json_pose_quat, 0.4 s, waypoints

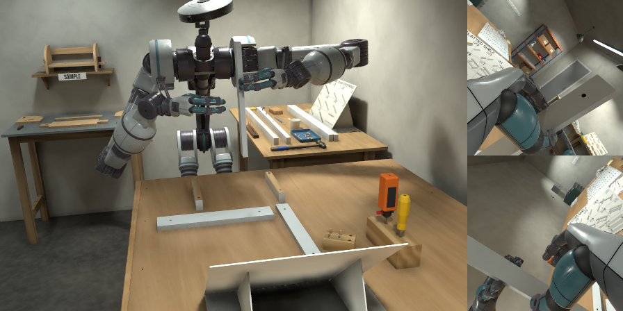R 641 -11 1189, -2 100 -2, 100 2 2, 72, tips 22 12 153, 30 104 155, 6 104 154. L 641 80 1255, -3 -100 -9, -100 3 -2, 38, tips 22 -27 153, 29 -86 154, 6 -86 154. Base. Camera 2153 -198 1496, -94 15 -31, 16 99 -3
{"right": {"position": [0.641, -0.011, 1.189], "rotation": [0.496, -0.494, -0.513, -0.496], "gripper": 0.072, "thumb": [0.022, 0.012, 0.153], "index": [0.030, 0.104, 0.155], "middle": [0.006, 0.104, 0.154]}, "left": {"position": [0.641, 0.080, 1.255], "rotation": [0.479, 0.510, -0.533, 0.476], "gripper": 0.038, "thumb": [0.022, -0.027, 0.153], "index": [0.029, -0.086, 0.154], "middle": [0.006, -0.086, 0.154]}, "base": [0.000, 0.000, 0.000]}

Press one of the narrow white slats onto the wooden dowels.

{"right": {"position": [0.641, -0.002, 1.191], "rotation": [0.500, -0.500, -0.499, -0.501], "middle": [0.006, 0.105, 0.154]}, "left": {"position": [0.641, 0.076, 1.257], "rotation": [0.482, 0.518, -0.519, 0.480], "gripper": 0.024, "thumb": [0.026, -0.067, 0.140], "index": [0.030, -0.060, 0.146], "middle": [0.006, -0.071, 0.149]}}
